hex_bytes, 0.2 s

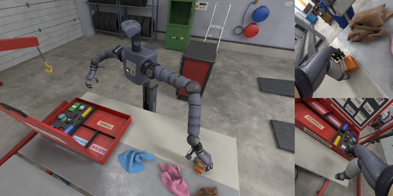R -506 799 1067, 0 100 0, -40 0 -92, 79, tips 15 -1 124, 21 94 126, 4 94 125, -13 95 122, -27 93 108. L 358 938 372, 0 100 0, -82 0 58, 60, tips 15 -10 125, 21 -86 126, 4 -84 125, -12 -85 122, -27 -84 109. Base. Camera 982, 1 67 74, 100 -1 0

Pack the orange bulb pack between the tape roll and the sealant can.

8008008008008008002BB80080080080080080080080080080080080080080080080080080080080080071E8017D980180080C80080083180080082F8007FF81A801800800800
